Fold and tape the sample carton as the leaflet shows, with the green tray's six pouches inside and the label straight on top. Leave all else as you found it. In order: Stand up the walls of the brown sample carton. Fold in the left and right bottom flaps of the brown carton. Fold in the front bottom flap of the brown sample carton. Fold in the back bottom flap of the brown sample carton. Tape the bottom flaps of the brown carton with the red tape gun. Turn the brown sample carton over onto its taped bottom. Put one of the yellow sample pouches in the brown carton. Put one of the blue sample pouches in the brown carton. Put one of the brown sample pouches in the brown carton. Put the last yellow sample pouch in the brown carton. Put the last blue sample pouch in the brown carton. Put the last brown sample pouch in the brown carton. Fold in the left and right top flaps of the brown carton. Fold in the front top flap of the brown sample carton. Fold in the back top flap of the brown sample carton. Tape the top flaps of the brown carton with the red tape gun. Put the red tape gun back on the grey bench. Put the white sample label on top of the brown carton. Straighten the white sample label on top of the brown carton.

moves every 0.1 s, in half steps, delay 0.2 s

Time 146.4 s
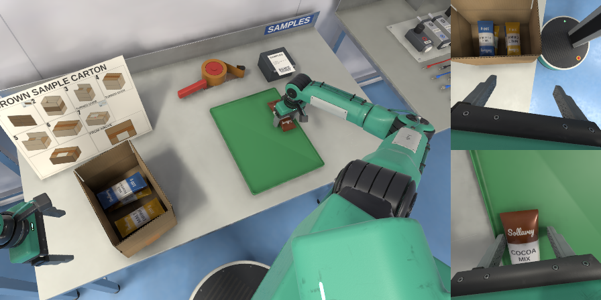C562 R578763418500600500411500454073e639677353 L420692287535593514538499407099e404652187

hold
R500496498500500500475
hold
hold
hold
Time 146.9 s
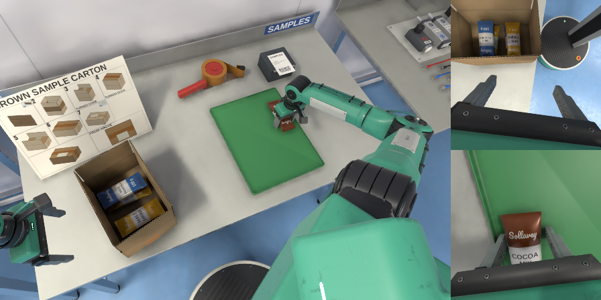C562 R578764417500600500411500454060e638677353 L420692287535593514538499407099e404652187

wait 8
R502482498
R502464498
R500444496
R496428492500504500500
R469426475490516502500
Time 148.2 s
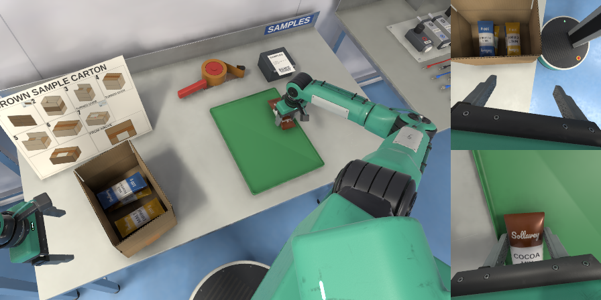C562 R579757418500600500411500454060e641673354 L420692288535593513538499407099e404652187

R442432455480528505500
R426438447476536505500e475516515
R420438444474540505500
R422436444474544503500
R425434442476546501500
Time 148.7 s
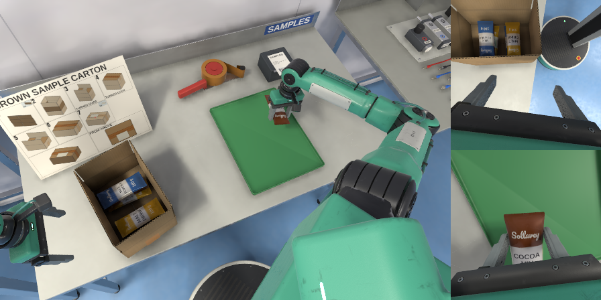C562 R566741408496599486403493476060e640672356 L420692287535593514538499407099e404652187

R421436440476546499500
R419440438476548497500
R417442438476550493500
R413442436476552491500e455514526
R409438434476552491500e454502532
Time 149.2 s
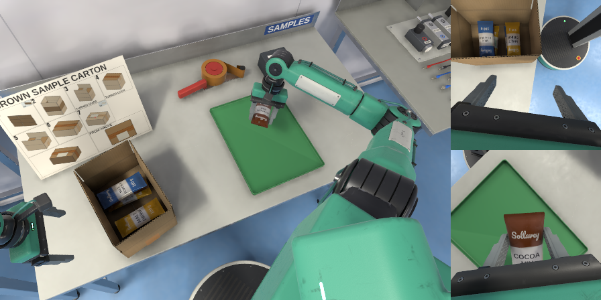C562 R544725393487594468403494522060e631677360 L420692287535593513538499407099e404652187

R405436430476554489500
R403440422477554485500e437520527
R404446416477552483500e435512531
R404448418479550483500e423520524
R399448421481548483500
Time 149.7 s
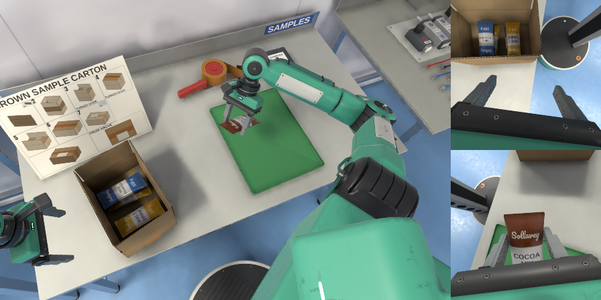C562 R519709373480588457426515565060e618680367 L420692287535593513538499407099e404652187

R394450417483544481500
R390452409487540481500e381518523
R390454407491534484500e375508520
R392458407495526486500e364510508
R396468407502510490500e362494508
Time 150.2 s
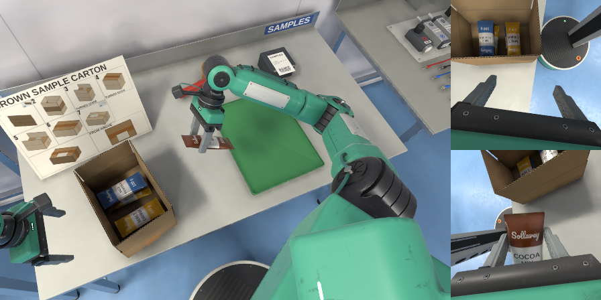C562 R488695348477585453465538586060e585687374 L420693287535593513538499407099e404652187

R398480413510498494500e362486500
R398490419516490497500e358478492
R399502423522486495500e362464490
R409522432528482493500e371462480
R421540438532478493500e383454477
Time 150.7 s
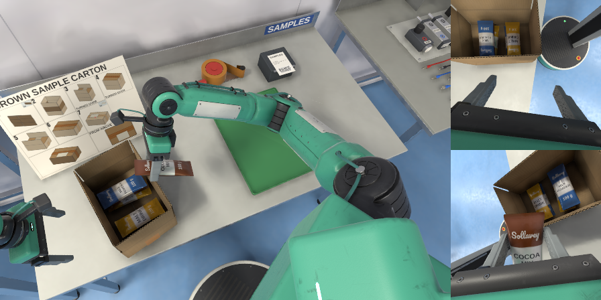C562 R459691325484591463466530589060e547682373 L420693287535593514538499407099e404652187

R434554451534476492500e399458473
R448564466537476490500e412472464
R461568476535476490500
R473572485530478491500
R486588497518486497500
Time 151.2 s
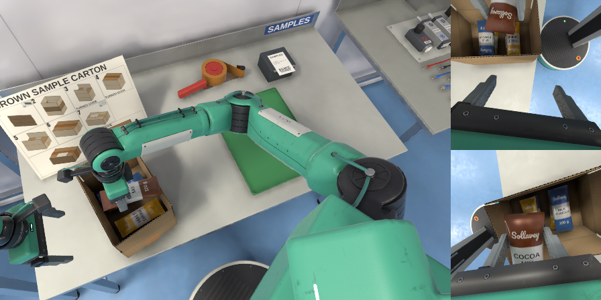C562 R443705313497599489451508587060e525674366 L420693287535593514538500407099e404652187

R496604504
R504614506
R508618504500500500500
R508606498
R506588494
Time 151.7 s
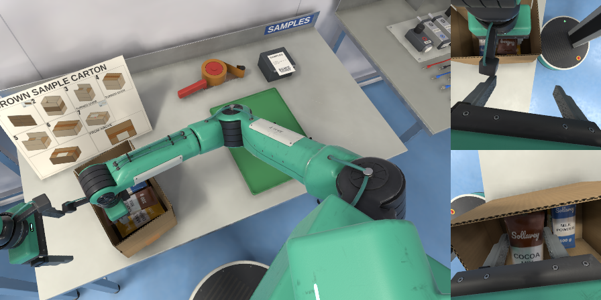C562 R440731313500600500444500583060e520680359 L420692287535593514538500407099e404652187

R504562496e509532478
R504542498
R504518500
hold
hold
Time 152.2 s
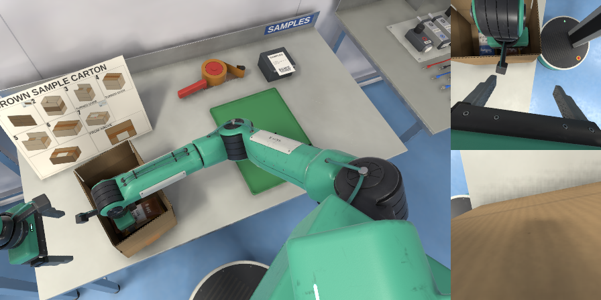C562 R440750312500600500444500583060e523689354 L420692287535593514538500407099e404652187

hold
hold
R504500502
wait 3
R504500500500500500514
R504500500500500500509
hold
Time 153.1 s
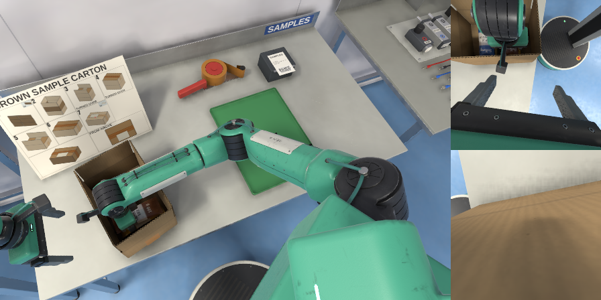C562 R441750312500600500444500583060e524689354 L420692287535593514538500407099e404652187

hold
hold
hold
R502492500
R502480500
R502458500
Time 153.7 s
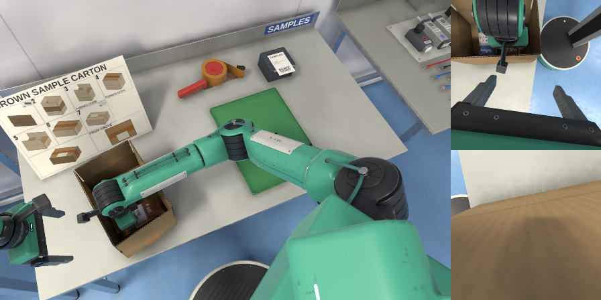C562 R441750312501600500444500583069e524689354 L420692287535593514538500407099e404652187

R502432498
R502412496500500500505
R504400498
R506400502500500500508
R502406506
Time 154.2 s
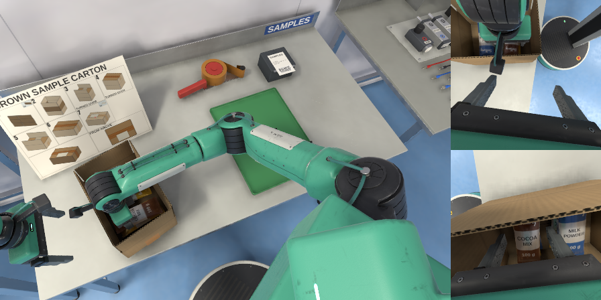C562 R441734312500600500444500583074e522685357 L420692287535593514538500407099e404652187

R502424506
R502448502
R502462498e488472509
R504466498e487460515
R504474500e491464516
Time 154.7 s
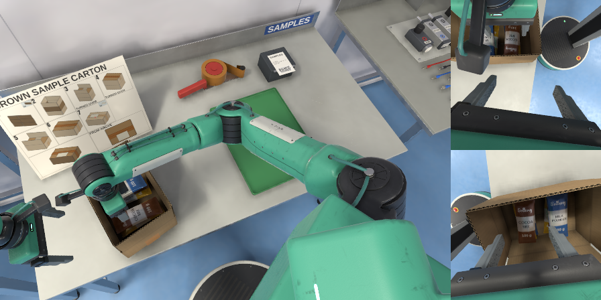C562 R441713313500600500444500583078e519676361 L420693287535593514538500407099e404652187

R504488500
hold
hold
B500499501
B498492506
B495480516
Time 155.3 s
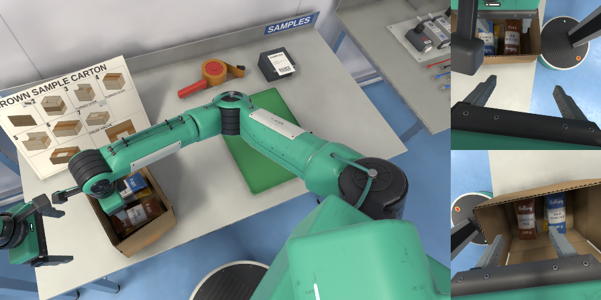C562 R441710313500600500444500583078e518671363 L420692287535593514538500407099e404652187

R506496502 B491466527
B488455535
B487447541
B487443544
B487445543
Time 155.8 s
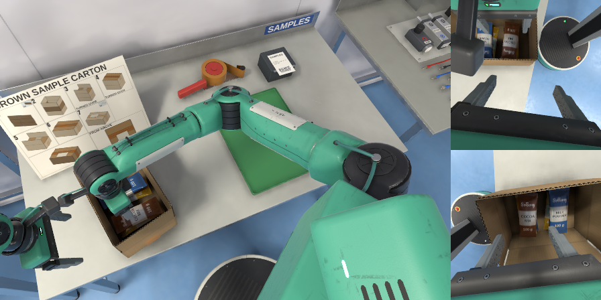C562 R446710313501600500438500578078e519671369 L426693286534593516545500410099e418652185

B488450540
B490458534
B492470524
B496485512
hold
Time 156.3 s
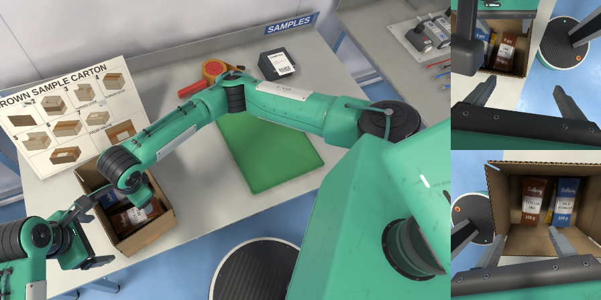C562 R457710316500600500426500567078e519671383 L442692286530593521558500419099e451652185

hold
hold
hold
hold
hold
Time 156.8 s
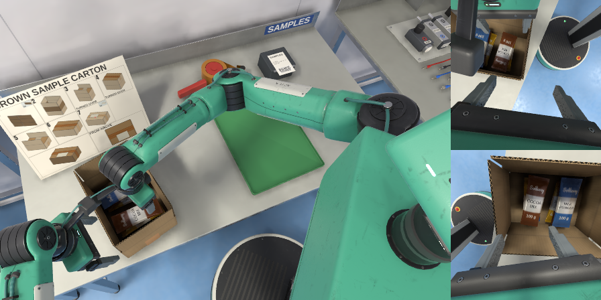C562 R456710315501600500425500566078e519671383 L442693285530593522559500420099e452652185

hold
hold
hold
R500496504500500500496 L504498502
R481484521498502502500 L511504513
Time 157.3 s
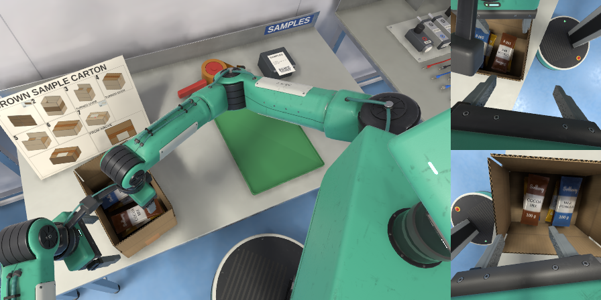C562 R457710316500600500425500566078e519671383 L443692286530593522559500420099e452652185

R460472542496504506494 L519512525
R443466561492506510500 L523516533
R437466573489508514495 L524518537
R434470581485510517500 L526518541
R434478581483512519495 L526518541
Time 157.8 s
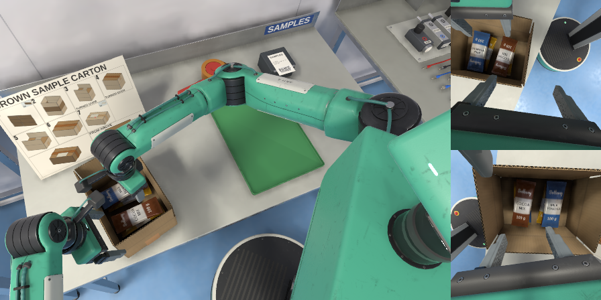C562 R447704326496600496427500569063e520667388 L446696291530593522559500420099e452655190

R434492583481516523500 L522520539
R436504581479518525500 L519524533502502500500
R451518568479516523500 L515526525
R468528549483512521500 L509524518
R485520525491508514500 L504512510
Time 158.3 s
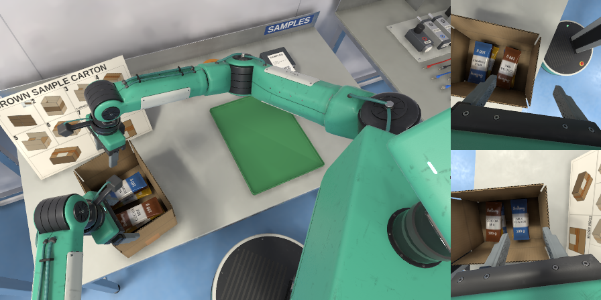C562 R428702348475595480438500578058e527669395 L452702301531593522559500419099e451659198

L502502500
hold
hold
hold
hold
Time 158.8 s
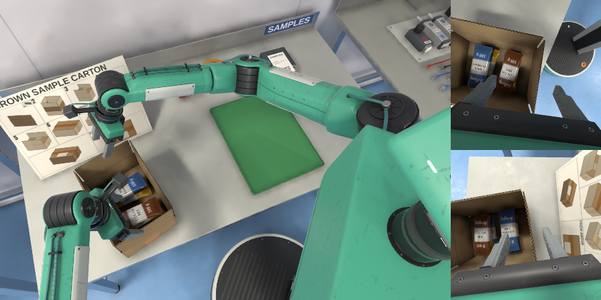C562 R425705353467591476441500581058e530672396 L452705303530593522559500419099e451660199

L502498502
hold
R502498498
L504498500
hold
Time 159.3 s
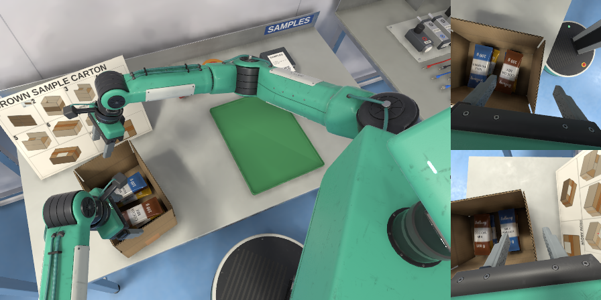C562 R425705353467591476441500581058e530672396 L452705304531593522559500419099e451660200

hold
R534524502500500500532e523512513 L485524487500502500506
R564550503500502500540e551526526 L467550476500502500510
R568558505500502500540 L465560478
R556552503498500500527 L466554488
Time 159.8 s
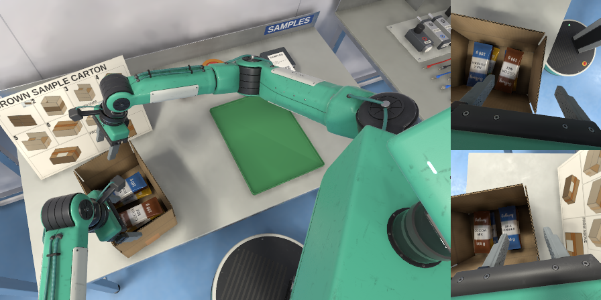C562 R431711353467591477442500581083e536674399 L448710301531593522558500418109e452662198

R546542504498500500500 L464544490
R542530508 L461532486e498500508
R541514516 L461516480e498496500
R539502520 L463504478500500502500
R527500513 L477500483
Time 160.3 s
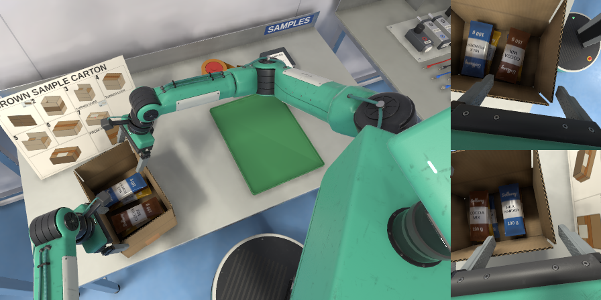C562 R444721355467591476442500582110e548680404 L438721297531592522558500418109e453664198

R508500506500500500480 L494498494500500500496
R468504499 L522494507
R430510497502500500462 L547492520500498502490
R412522490 L561494531
R415530476 L566494539
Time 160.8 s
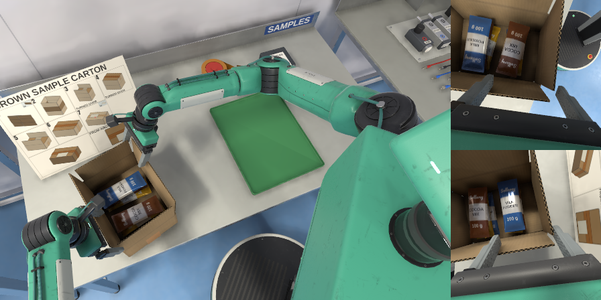C562 R440722357467591476443500582069e545680402 L440720298530593522557500418109e453665198

R442520465 L552494534
R472510461 L533494528
R491502474 L515496517
R498498490500500500500
L502498500
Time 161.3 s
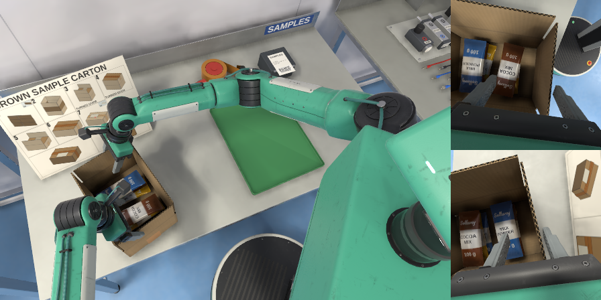C562 R426727350467591476442500582058e533681392 L451720306530593522558500418100e453666203

hold
R502498498500498500500
R500498500500494502500 L500498502500496498500
R498498500500492502500 L496496508500492498500
R504498492500494500500 L489498520
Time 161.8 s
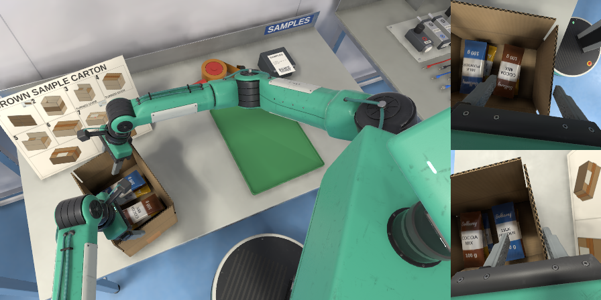C562 R426728350467591475441500580058e533681392 L450720306531593522559500419100e453666203

R513498481 L485500527e494494534
R519502479 L481506527
R519504481 L481510527
R521508479 L479512527500498502500
R521512475e504504498 L477516527
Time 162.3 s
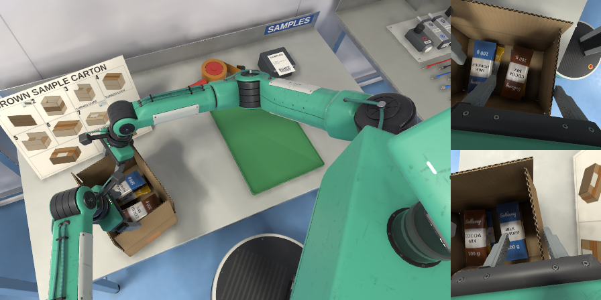C562 R428728347467591475439500579059e534681392 L446720312531592522560499420100e452666208

R519520475 L479520527
R517526475 L481524527
R517532479 L485526527
R513534483 L485530523
R509532488 L487532517
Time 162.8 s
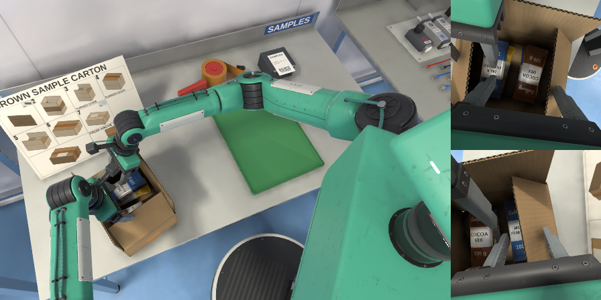C562 R432732342467591475439499579059e536683392 L441726319531593522561498421100e453667218

R506530492 L489532514
R504522496 L494530510
R502514498 L498530506
R502508500 L500530504
L500530502
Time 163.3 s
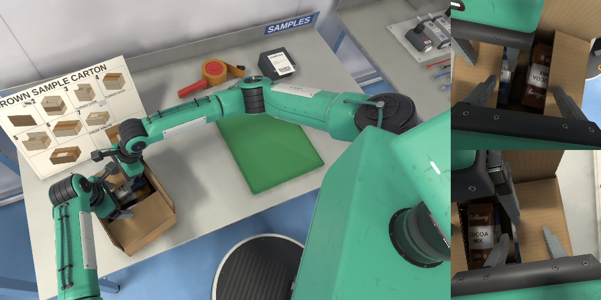C562 R434738340467591475439500579058e537686390 L438735323530593522561499421100e455671225

L502518500
L502508500
hold
hold
R512476509500500500496
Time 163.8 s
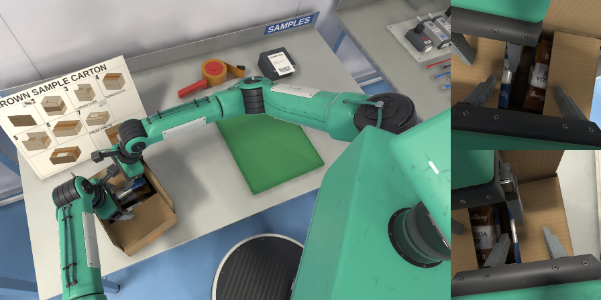C562 R434738340468591475439500579058e537687390 L437739323530593522561499421100e456672226

R521450517500500500488
R527424523
R531410525500500502494
R539406532494500510500
R550414534485500517500
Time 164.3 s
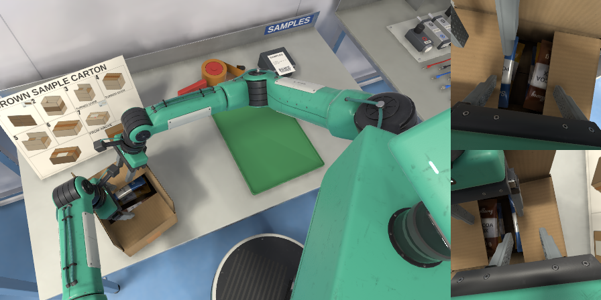C562 R438726344467591475439500579040e540684395 L437739323530593522561499421100e456673226

R560454539483500519500
R558496535485498517500
R533518514492498510500
R502522490
R483516479
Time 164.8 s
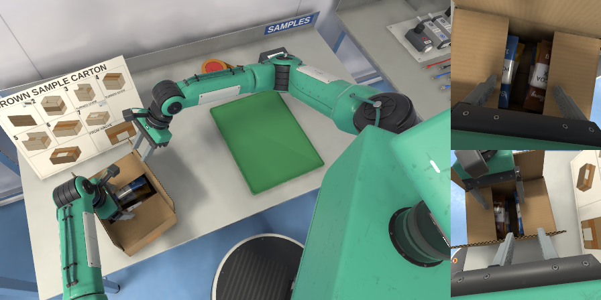C562 R452714353455582465438500579040e561682409 L438739324530593522561499421100e456673226

R479508479
R477512477
R473516475
R471522473
R471528473
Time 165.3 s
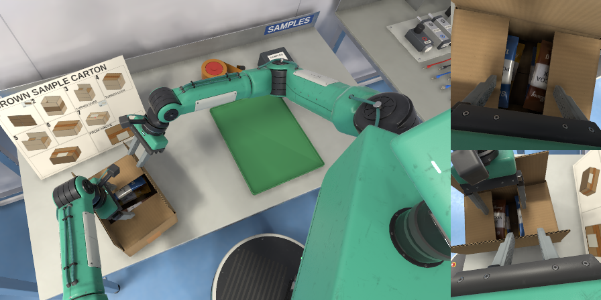C562 R446717348454581465438500579040e555684405 L438739324530593522561499421100e456673226

R475534477
R479540481500500498500e477510479
R485544485
R488544489
R494544494
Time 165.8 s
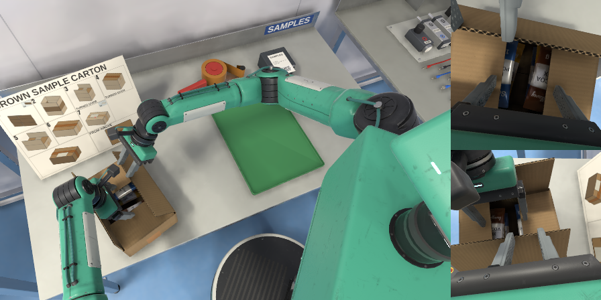C562 R439723342454581464438499579040e549687399 L438739324530593522561500421100e456673226

R498542496
R502540498
R504536500
R506532502
R506528504 L500498496
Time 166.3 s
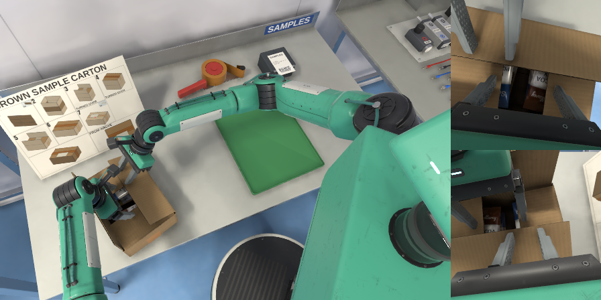C562 R437733341454581464438500579040e549690396 L438739324530593523561499421100e456673226

R506524504498500502500 L494480494
R506520504494500506500 L485456487
R506512504496500504500 L481428483e481462485
L479410477502500498500
L475404469509500486500
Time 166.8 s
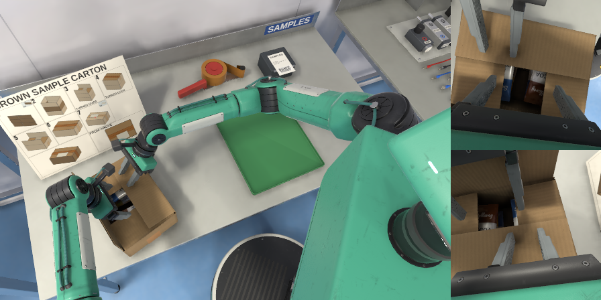C562 R437737341451578461438500578040e551692396 L434730321530593523561500421100e454668223

L470412459517500477500
L462450450519500477500
L460490448515500481500
L475506467509500486500
hold
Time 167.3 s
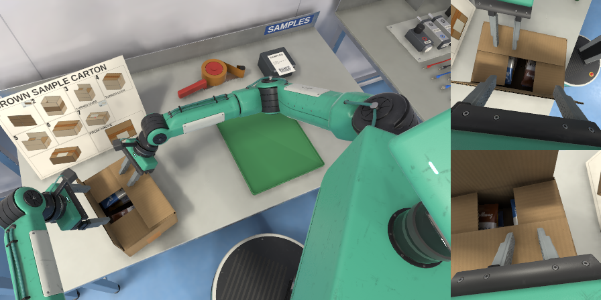C562 R437737342451578461438500578040e552692396 L426713312543584533561500421100e452664215

R504506502500502500500
hold
R504504502 L502500500
R504504502502500498500
hold
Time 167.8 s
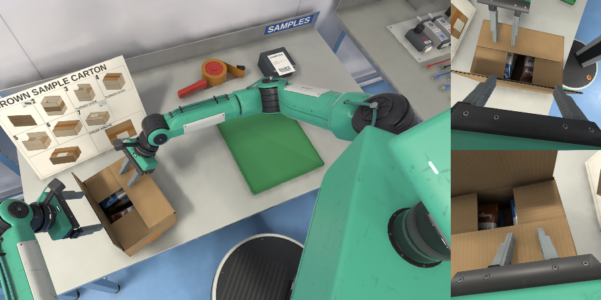C562 R437737342451578461438500579040e552693396 L424714309546582535561499421100e452666213

L506504502
L514514505
L520518509
L521510513e502502510
L525512515
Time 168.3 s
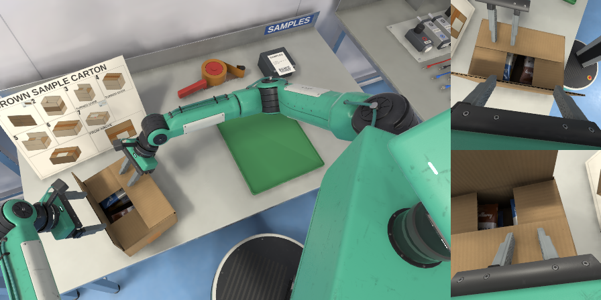C562 R437737342451578462438500579040e552693396 L426716310546581535561499421099e453667213

L531516519
L537522522
L537526522
L535532520
L529538517
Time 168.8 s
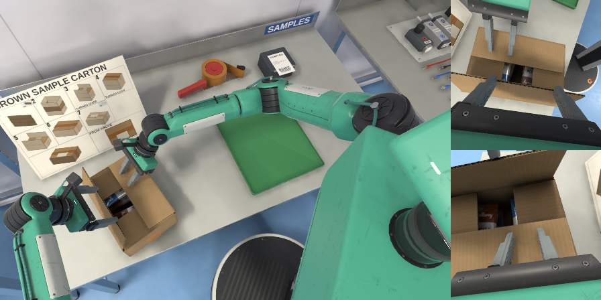C562 R437737342451578461438500579040e552692396 L433718316546581535561499421100e454669215

L523542515500502502500
L518544511
L516542507
L510538502
L506538500
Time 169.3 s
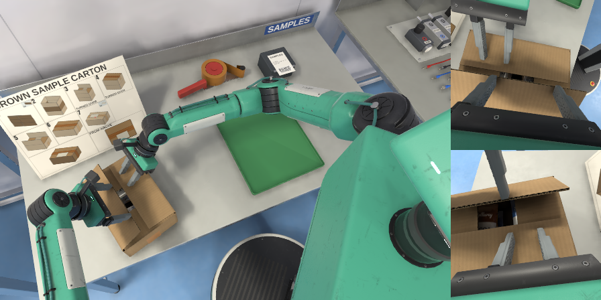C562 R438737342451578461438500579040e552692396 L439726320547581535561500421100e456673218

L504536498e504508510
L502532496
L498528494
L502524498489496512500
L510516504475488531500
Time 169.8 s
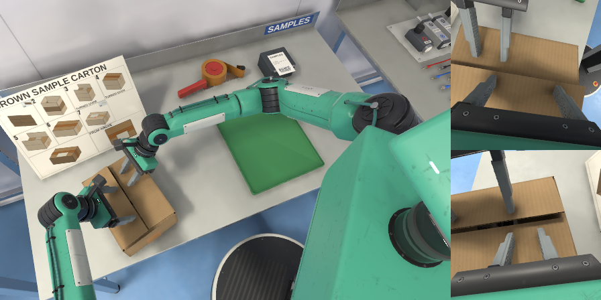C562 R438737342451578461438500579040e552693396 L440734320546581535561500420100e457676219

L518508511462480542500
L523506513456474546500
L523506515458474542500
L517506513464480532500
L510506506475486521500
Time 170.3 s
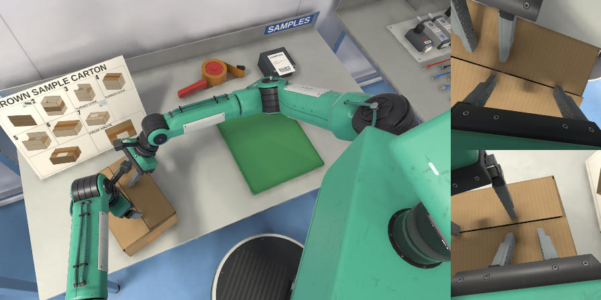C562 R438737342451578462438500579040e552692396 L443737323510599510574499433100e454668227

L506510500
R506494504500500500510 L504512496
R516480511
R525458517500500500508
R537442524
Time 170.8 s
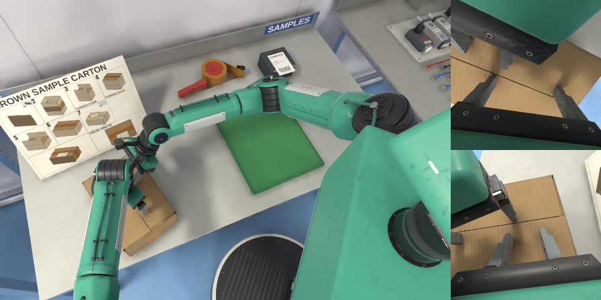C562 R439735343451578461438500579050e553692397 L444739324500600500578500438100e455667233

R544440540506502496500
R551448562512502491500
R550462582519502485500
R546476598521504479500
R545486608521504473500
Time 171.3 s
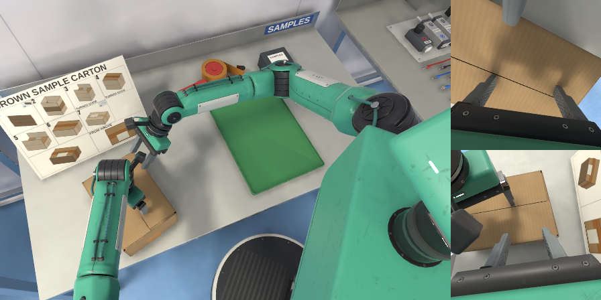C562 R451722358455584469440497580056e562683409 L444739324500600500578500438100e455667233

R549494616523504471500e511448533
R550500622523504469504
R550508624524504467500
R550512626524504467497
R550514632526504465500
